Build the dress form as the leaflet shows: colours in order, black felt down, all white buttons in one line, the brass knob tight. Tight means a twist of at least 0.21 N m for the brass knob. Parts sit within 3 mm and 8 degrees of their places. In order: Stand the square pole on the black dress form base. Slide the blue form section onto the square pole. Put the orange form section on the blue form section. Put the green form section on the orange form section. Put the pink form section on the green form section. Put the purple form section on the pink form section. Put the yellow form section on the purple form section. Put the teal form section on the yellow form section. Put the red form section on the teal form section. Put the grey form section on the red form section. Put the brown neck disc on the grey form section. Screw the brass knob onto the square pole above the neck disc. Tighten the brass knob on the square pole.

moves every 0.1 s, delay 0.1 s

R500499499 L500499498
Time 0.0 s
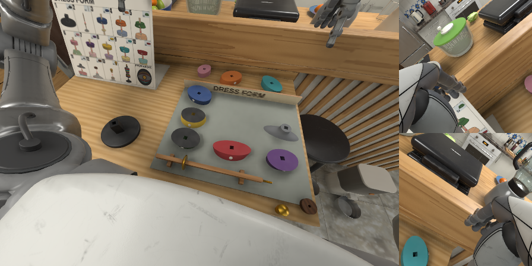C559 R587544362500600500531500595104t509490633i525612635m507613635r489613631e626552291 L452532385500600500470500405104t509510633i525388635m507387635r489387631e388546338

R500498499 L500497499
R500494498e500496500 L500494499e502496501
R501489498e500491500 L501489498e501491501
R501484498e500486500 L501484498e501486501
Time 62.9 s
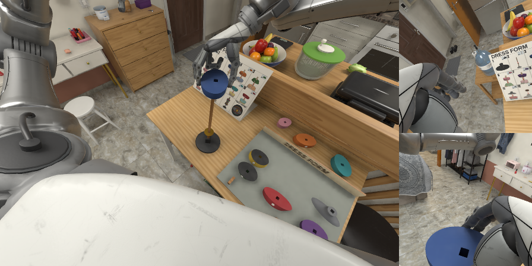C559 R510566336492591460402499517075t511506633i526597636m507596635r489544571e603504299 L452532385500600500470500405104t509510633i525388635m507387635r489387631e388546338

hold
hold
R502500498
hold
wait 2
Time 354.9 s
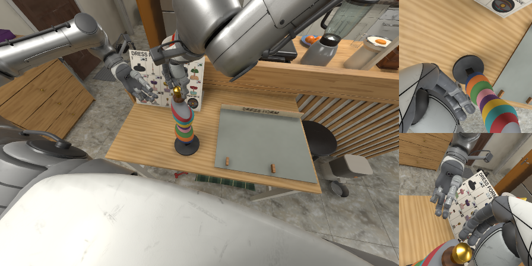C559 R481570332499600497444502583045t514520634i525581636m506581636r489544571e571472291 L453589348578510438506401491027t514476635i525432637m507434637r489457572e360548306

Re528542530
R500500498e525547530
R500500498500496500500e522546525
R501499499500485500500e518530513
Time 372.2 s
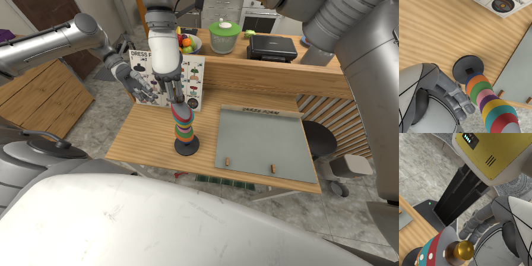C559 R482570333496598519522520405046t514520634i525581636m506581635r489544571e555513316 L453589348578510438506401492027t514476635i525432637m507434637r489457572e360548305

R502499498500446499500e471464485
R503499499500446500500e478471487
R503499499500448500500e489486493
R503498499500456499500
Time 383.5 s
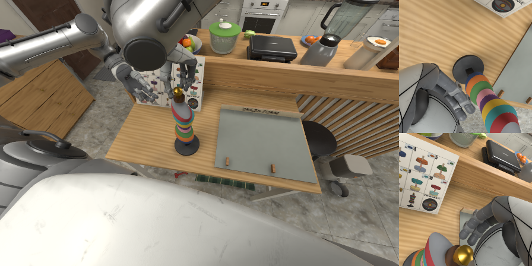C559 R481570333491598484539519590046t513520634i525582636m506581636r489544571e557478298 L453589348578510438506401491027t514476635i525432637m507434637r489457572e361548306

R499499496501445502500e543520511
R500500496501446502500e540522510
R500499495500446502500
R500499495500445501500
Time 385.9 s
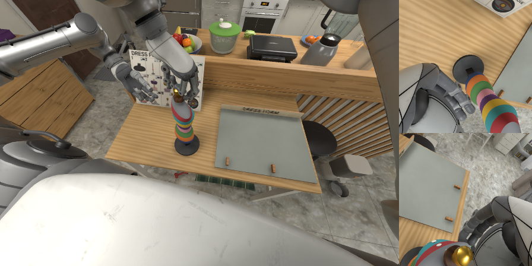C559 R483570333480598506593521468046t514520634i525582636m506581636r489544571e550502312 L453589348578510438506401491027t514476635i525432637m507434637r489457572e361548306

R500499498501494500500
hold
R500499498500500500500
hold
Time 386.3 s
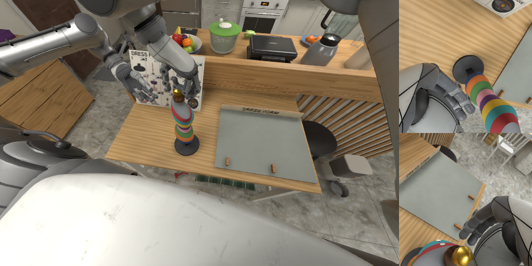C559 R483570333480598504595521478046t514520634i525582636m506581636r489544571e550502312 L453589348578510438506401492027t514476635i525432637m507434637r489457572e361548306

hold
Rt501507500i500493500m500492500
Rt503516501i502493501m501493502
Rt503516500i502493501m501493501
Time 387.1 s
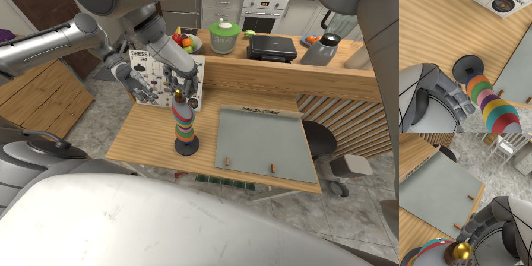C559 R482570333480598504595520478021t516534635i526571637m506571637r489544571e550502312 L453589348578510438506401491027t514476635i525432637m507434637r489457572e361548306

Rt504521494i499491499m500488496
Rt504520495i498489498
Rt504519495
Rt503518495i498490497
hold
R501500498500502500500
R501500498500509500500
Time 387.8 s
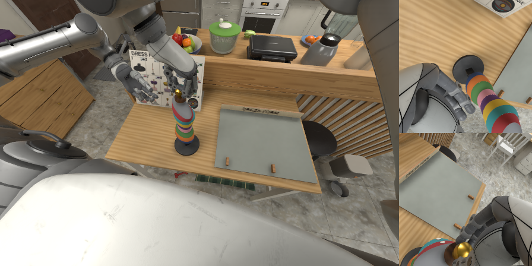C559 R482570333480598504595521478020t516534636i526570637m507571638r489544571e550502312 L453589348578510438506401491027t514476635i525432637m507434637r489457572e361548306

R500499498500519500500
R500499498500529500500e493498499
R499500498500536500500
R499499497499539500500e497497498
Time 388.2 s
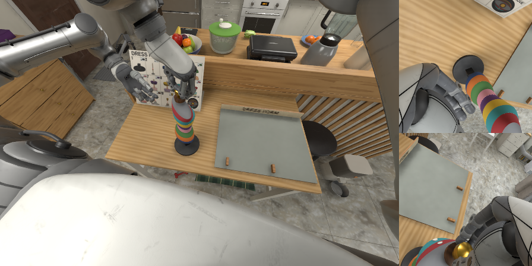C559 R482570333482598511583521448020t516534636i526570637m507571638r489544571e549501312 L453589348578510438506401491027t514476635i525432637m507434637r489457572e361548306

R499499497499540500500
R500499498499540500500e503497499
R501499498499540501500
R501499498499540501500e510494498
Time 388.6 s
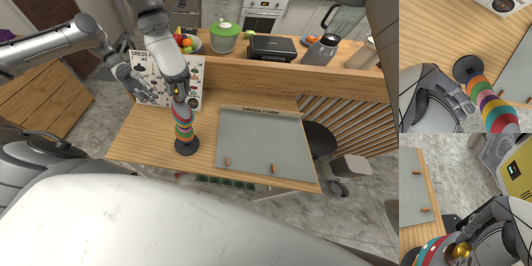C559 R482570332491598518539520410020t516534636i526570637m507571638r489544571e551498311 L453589348578510438506401491027t514476635i525432637m507434637r489457572e361548306

R501499498499540501500e514499500
R500499499499540500500e520505502
R500499498499540501500e524510505
R500499498500540501500
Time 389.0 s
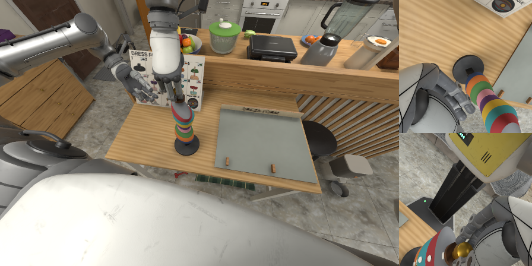C559 R482570332503598519481520404020t516534636i526570637m507571638r489544571e559498311 L453589348578510438506401491027t514476635i525432637m507434637r489457572e361548306

R501499499500540501500
R500499498499540501500e521495495
R500499498499540501500
R500499499500540501500
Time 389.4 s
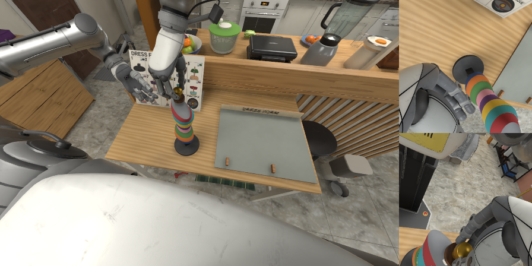C559 R482570332514598513429519432020t516534636i526570637m507571638r489544571e567494308 L453589348578510438506401491027t514476635i525432637m507434637r489457572e360548306

R500499499501540501500e504469480
R500499498500540501500e495462475
R501498498500540501500e491463474
R501499499501540501500
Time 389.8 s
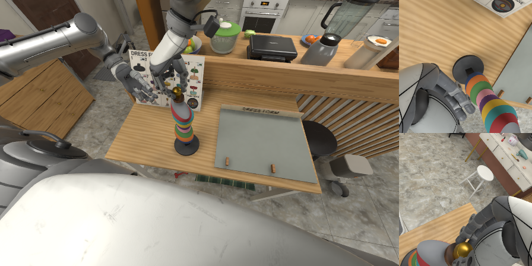C559 R482570331519598503403519484020t516534636i526570637m507571638r489544571e566479297 L453589348578510438506401492027t514476635i525432637m507434637r489457572e360548306

R501499499501540501500
R501499498501540501500e457461461
R501499498501539500500e452468460
R501499499501532500500
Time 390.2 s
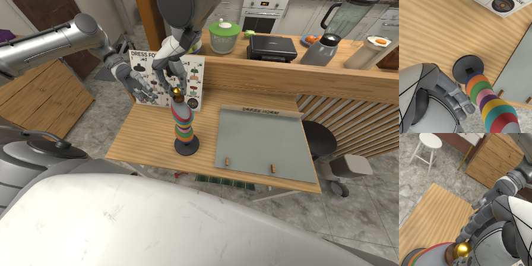C559 R481570331516598491411519542020t516534636i526570637m507570638r489544571e550462281 L453589348578510438506401492027t514476635i525432637m507434637r489457572e360548306

R501498500501524500500e465487475
R502498500501513500500
R502499499501504500500
hold
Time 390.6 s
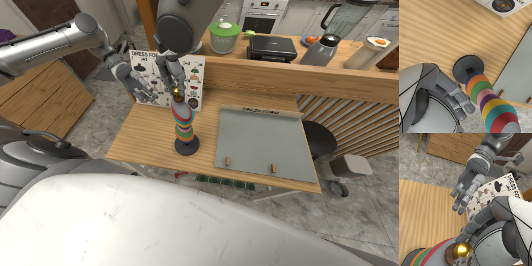C559 R482570332513598487428519566020t516534636i526570637m507570638r489544571e541459274 L453589348578510438506401492027t514476635i525432637m507434637r489457572e361548306

hold
hold
Re503502504
Re512504509
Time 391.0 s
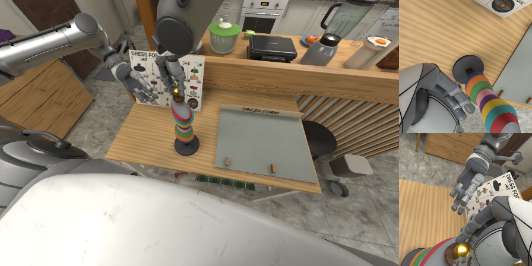C559 R481570332513598487428519566020t516534636i526570637m507570638r489544571e541459274 L453589348578510438506401491027t514476635i525432637m507434637r489457572e361548306

Re519507514
Re524509517
Re528512521
Re532517524
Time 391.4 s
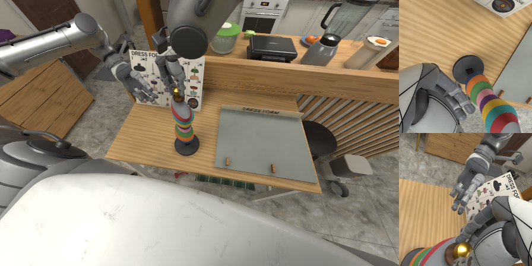C559 R481570332514598487428519566020t516534636i526570637m507570638r489544571e550462280 L453589348578510438506401491027t514476635i525432637m507434637r489457572e361548306

Re535522527
R501499498e537528530
R501499498e536533532
Re534537532
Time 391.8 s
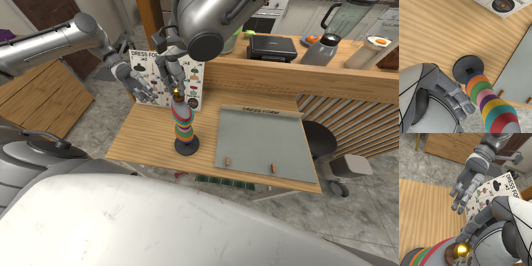C559 R481570331514598487428519567020t516534636i526570637m507570638r489544571e566472292 L453589348578510438506401491027t514476635i525432637m507434637r489457572e360548306

Re530542531
R500499498500501501500e525543528
R501499499500508501500e512526516
R501499499500517500500
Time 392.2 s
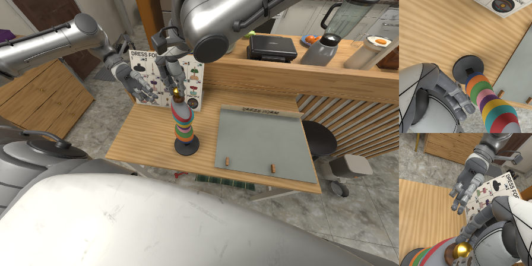C559 R481570331513598487429518568020t516534636i526570637m507570638r489544571e576487301 L453589348578510438506401492027t514476635i525432637m507434637r489457572e360548306

R500499497500527500500
R500499497500535500500
R501499498500538500500
R502499499501539500500e472485492
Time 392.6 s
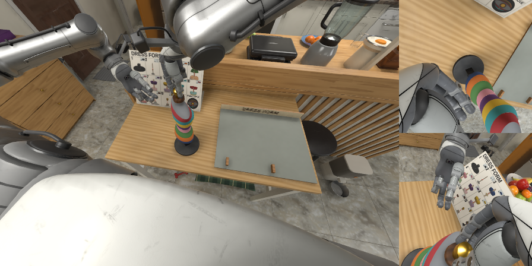C559 R481570331506598482465519592020t516534636i526570637m507570638r489544571e569482300 L453589348578510438506401491027t514476635i525432637m507434637r489457572e360548306

R503499499501539500500
R502499498500539500500
R502499498500539499500e465488492
R502499498500540499500
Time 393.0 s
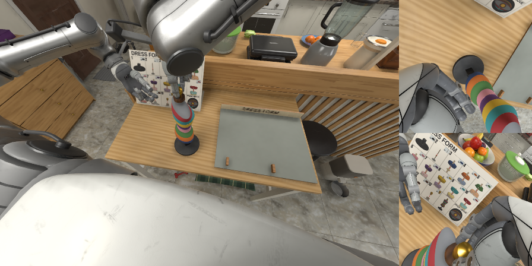C559 R481570332494598482521519596020t516534636i526570637m507570638r489544571e557476296 L453589348578510438506401491027t514476635i525432637m507434637r489457572e360548306

R502499498500540499500
R502499498500539499500
R502499498500539499500
R502499497500538499500e470500494
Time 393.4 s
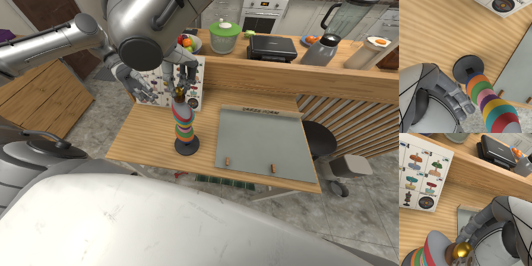C559 R481570332485598488571519567020t516534636i526570637m507570638r489544571e545474293 L453589348578510438506401492027t514476635i525432637m507434637r489457572e361548306

R501499497500532499500e477503498
R500499497500525500500e490511508
R501499498500514500500
Re498507506
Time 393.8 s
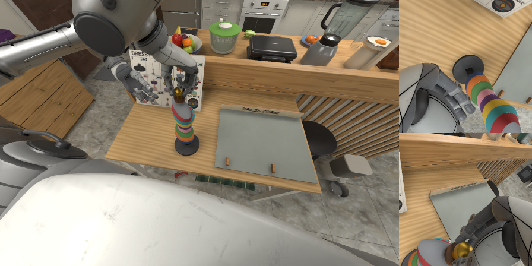C559 R482570332481598495593519531020t516534636i526570637m507570638r489544571e540476294 L453589348578510438506401491027t514476635i525432637m507434637r489457572e361548306

hold
hold
Rt499493500i500505500m500505500
Rt497484499i500508500m500508499
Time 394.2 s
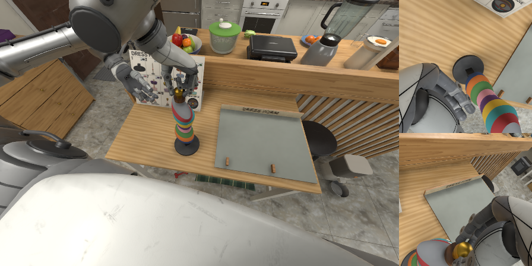C559 R482570332481598495594519530020t516534636i526570637m507570638r489544571e540477295 L453589348578510438506401491027t514476635i525432637m507434637r489457572e361548306

Rt497484499i499508500
R501499498t497483498i499509500m500508499
Rt499493499i500505499
Rt500500499i500502499
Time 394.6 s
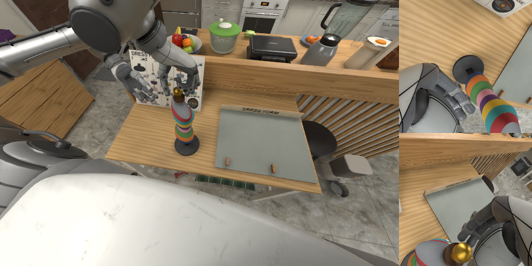C559 R482570332482598495594519530048t513516634i525581637m507580636r489544571e540477295 L453589348578510438506401491027t514476635i525432637m507434637r489457572e361548306

Rt501504500i500500499m500501499
Rt501504500
hold
hold
R501499498500488500500t500501500
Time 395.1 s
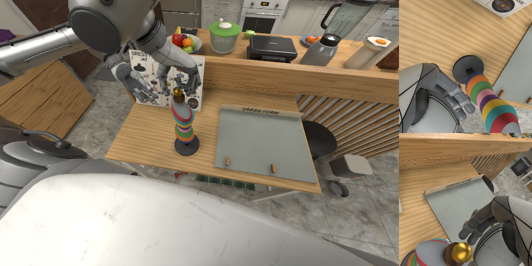C559 R481570332482598495594519530046t513519634i525581636m507582635r489544571e540477295 L453589348578510438506401491027t514476635i525432637m507434637r489457572e361548306

R501499498500474500500
R501499499501460500500
R502499499501451500500
R502499498501447500500e538507508
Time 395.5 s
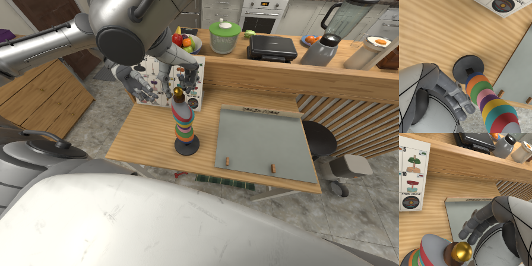C559 R482570332488598487564518574046t514520634i525581636m507582635r489544571e550477297 L453589348578510438506401491027t514476635i525432637m507434637r489457572e361548306

R501499498501446501500
R501499498500445501500e543515511
R501500498500445501500
R501500498501446501500
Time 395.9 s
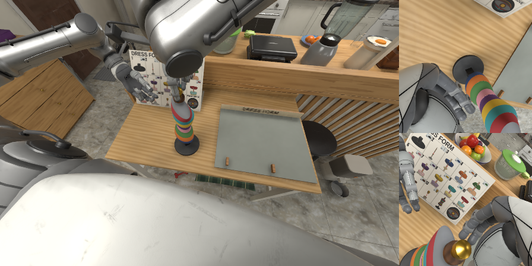C559 R482570331502598482490518598046t514520634i525581636m507582635r489544571e567483300 L453589348578510438506401491027t514476635i525432637m507434637r489457572e360548306

R501500498501446501500e537525509
R502499499500446501500
R502498499500446501500
R501498499500445501500
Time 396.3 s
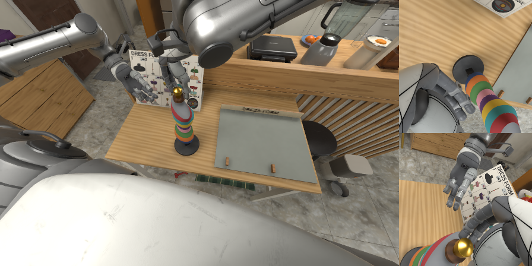C559 R483570331514598489422518560046t514520634i525581636m507582635r489544571e581493304 L453589348578510438506401491027t514476635i525432637m507434637r489457572e360548306

R501499499500446501500
R501499498500446501500
R501499498500445500500
R501499498500445500500e482540520
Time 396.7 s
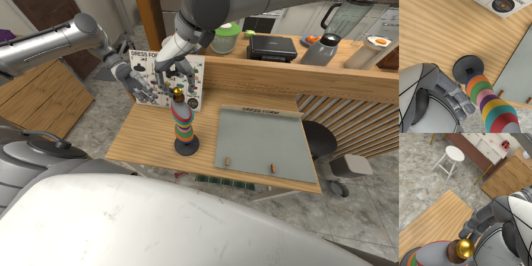C559 R484570331517598504403517484046t514520634i525581636m507582635r489544571e583509311 L453589348578510438506401491027t514476635i525432637m507434637r489457572e360548306

R501499497500446500500
R501499497500446499500e468527515
R501499498500445498500
R500499498500445498500e460515509
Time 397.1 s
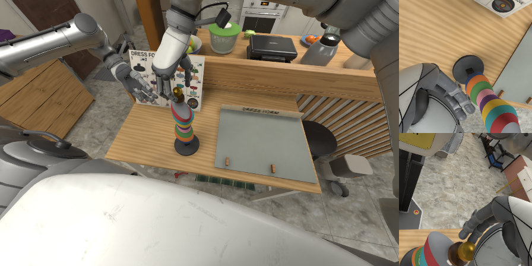C559 R484570332508598517445518419046t514520634i525581636m507582635r489544571e572521317 L453589348578510438506401491027t514476635i525432637m507434637r489457572e360548306

R500500498500446499500e462500504
R501499497501446499500e464479498
R501499497501446498500e464467493
R501499497501445498500e464459488
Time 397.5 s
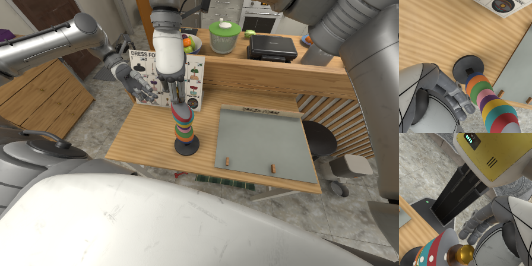C559 R484570332493598519521520404046t514520634i525581636m507582635r489544571e558515317 L453589348578510438506401492027t514476635i525432637m507434637r489457572e360548305

R501499498502445498500e470460485
R502498499502446499500e478474489
R502498499501448499500e484480491
R502499499501456499500e490487494
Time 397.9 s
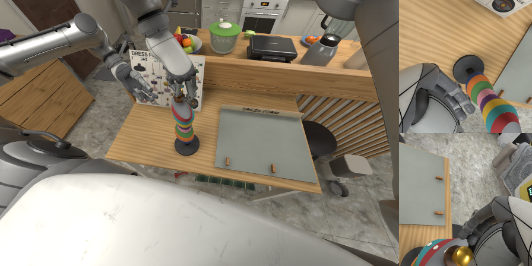C559 R483570333482598510584521450046t514520634i525581636m507582635r489544571e550502312 L453589348578510438506401492027t514476635i525432637m507434637r489457572e361548306

R501499498501467499500
R501498498501481499500
hold
hold
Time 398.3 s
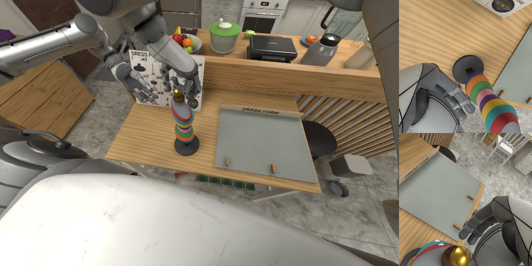C559 R483570332480598505596520479046t514520634i525581636m507582635r489544571e550501312 L453589348578510438506401492027t514476635i525432637m507434637r489457572e360548306

hold
Rt502515500i501492500m500493501
Rt503516501i501493501m500493502
Rt502514500i501494501m500493501
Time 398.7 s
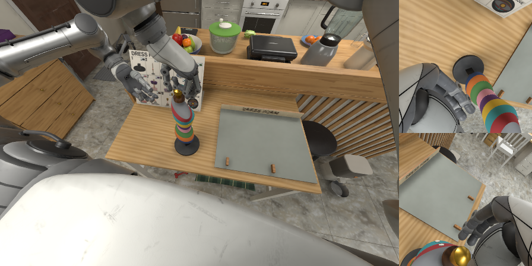C559 R483570332480598505596520479030t515530635i526576636m507577636r489544571e550500311 L453589348578510438506401492027t514476635i525432637m507434637r489457572e361548306

Rt502512500i499492500m500491500
Rt502513498i499491499m500490499
Rt503517496i499490498m500490498
Rt503515496i498489498m500489497
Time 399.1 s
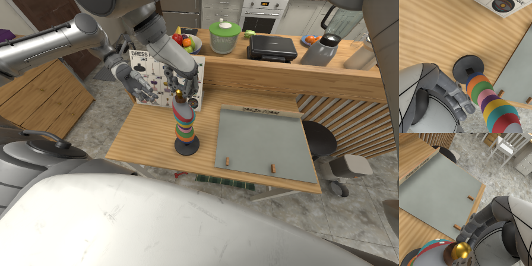C559 R483569332480598505596520479021t516533636i526571637m507571637r489544571e550500312 L453589348578510438506401491027t514476635i525432637m507434637r489457572e361548306

Rt503513497i498490498
Rt502512497
Rt502512497
Rt502511497
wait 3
R500500498500509500500
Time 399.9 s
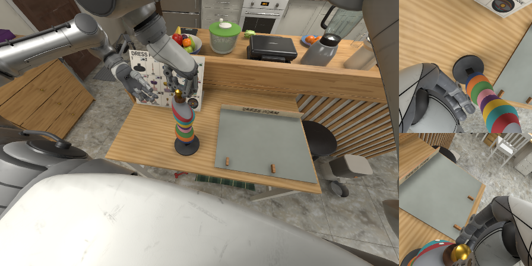C559 R483570332480598505596520479022t515531636i525569637m507569637r489544571e550500311 L453589348578510438506401491027t514476635i525432637m507434637r489457572e361548306

R499500498500519500500e494498498
R499500497500528501500
R499499497500535501500
R499499497499538500500e497498499
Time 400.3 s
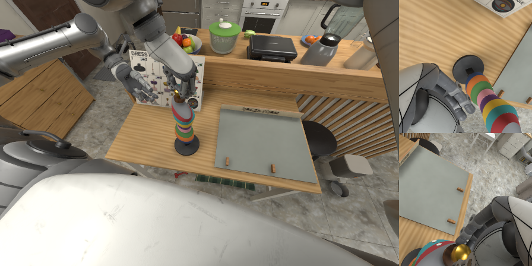C559 R483570332482598511584521449022t515531636i525568637m507569637r489544571e549499311 L453589348578510438506401491027t514476635i525432637m507434637r489457572e361548306

R499500497499539500500
R499500497499539501500e503496498
R499499497499539501500
R499499498500539501500e508496498
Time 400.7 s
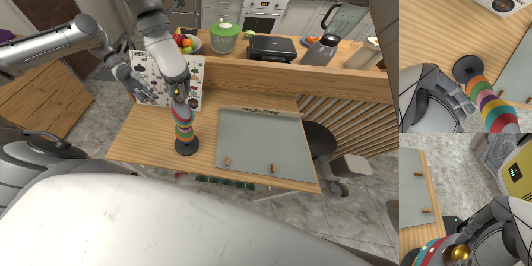C559 R482570332491598518541520411022t515530636i525568637m507568637r489544571e550497310 L453589348578510438506401492027t514476635i525432637m507434637r489457572e361548306

R500500498500539501500e514500501
R500500498499539501500e519505504
R500500498499538501500e523511506
R500500499500538501500
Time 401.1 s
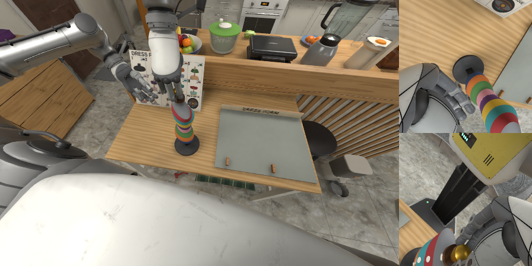C559 R482570331503598519485520403022t515530636i525568637m507568637r489544571e558497310 L453589348578510438506401491027t514476635i525432637m507434637r489457572e361548306

R499499499500539501500e524504500
R499499499500539502500
R500500499500537502500
R500500499500531501500e509483490
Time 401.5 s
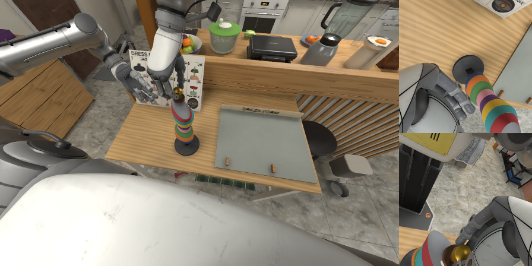C559 R482570331512598515434519427022t515530636i526568637m507568637r489544571e566495308 L453589348578510438506401492027t514476635i525432637m507434637r489457572e360548306

R500499499500524501500
R500499499500513501500
hold
hold
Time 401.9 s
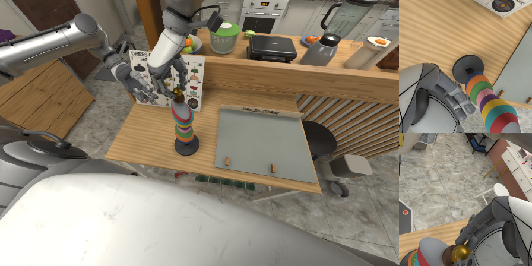C559 R481570331515598510416518449022t515530636i526568637m507568637r489544571e568490306 L453589348578510438506401491027t514476635i525432637m507434637r489457572e360548306

hold
hold
R501500498501518500500e503492494
R500500499500533500500
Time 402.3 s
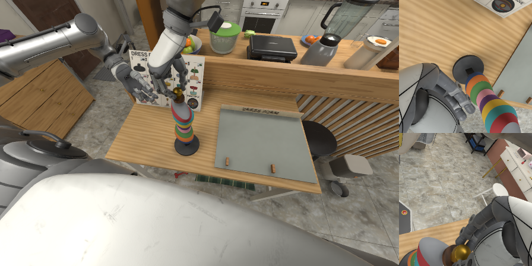C559 R481570331515598510415518451022t515530636i526568637m507568637r489544571e569489304 L453589348578510438506401492027t514476635i525432637m507434637r489457572e360548306

R501499498500524501500
hold
hold
R501500499500501500500
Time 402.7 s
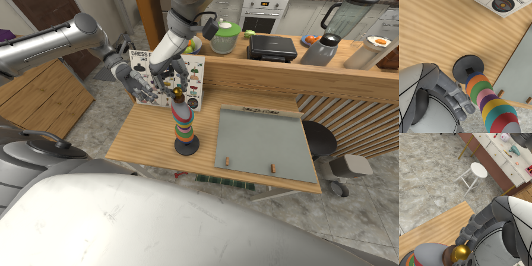C559 R481570331517598505404518477022t515530636i525568637m507568637r489544571e569484301 L453589348578510438506401491027t514476635i525432637m507434637r489457572e360548306

hold
hold
R500500499500518500500
R500499500500532500500
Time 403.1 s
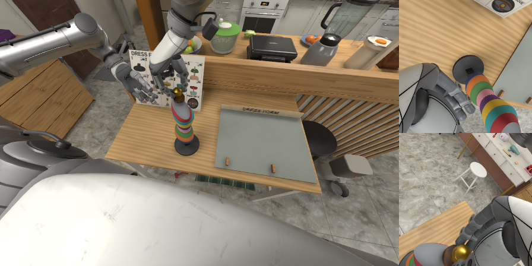C559 R481570331517598504404518480022t515530636i525567637m507568637r489544571e568481299 L453589348578510438506401492027t514476635i525432637m507434637r489457572e360548306

R500499499501524500500
R501499498e490488490
R502499498501502500500
hold
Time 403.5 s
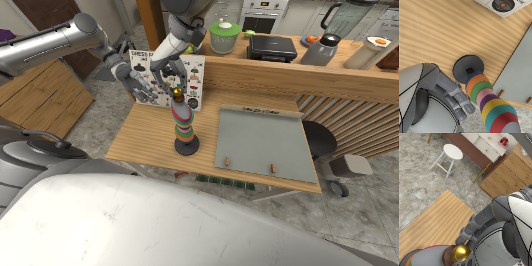C559 R481570332518598500402518507022t515530636i525567637m507568637r489544571e564474293 L453589348578510438506401491027t514476635i525432637m507434637r489457572e361548306

R501499499
hold
hold
R500500498500518500500
